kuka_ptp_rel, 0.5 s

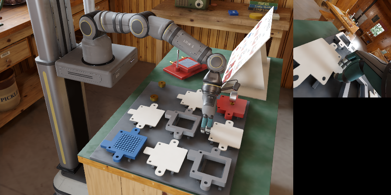R joints 12 71 -5 38 -36 65 90, 619 -244 33, 0 -2 -100, 1 -100 2, 23, tips 13 21 105, 18 56 105, 3 56 105. Torso joints 580. Base. Camera 720 -1025 657, -32 77 -55, 93 38 -1

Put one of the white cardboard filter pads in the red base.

PTP_REL {A1 -0.02, A2 -0.26, A3 0.00, A4 0.02, A5 0.06, A6 0.19, A7 -0.15}
GRIP(8.3)
